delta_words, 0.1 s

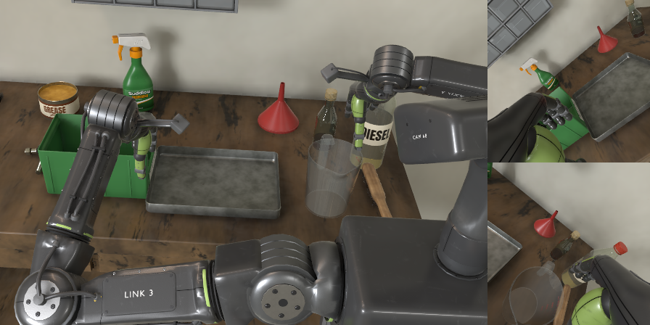R 268 646 980, 0 100 0, 2 0 100, 96, tips 15 -12 123, 21 106 124, 4 106 125, -13 107 122, -28 104 102. L -149 676 882, 2 99 12, -6 12 -99, 59, tips 15 -10 124, 21 -84 126, 4 -85 125, -12 -84 122, -27 -84 110. Camera 876, 4 61 79, 100 -6 0

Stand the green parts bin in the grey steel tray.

R right 0 tipaway 0 L left 40 down 7 away 35 tipaway 5 cw 1 close 8t500497500i500504500m500504500r500504500l500501500
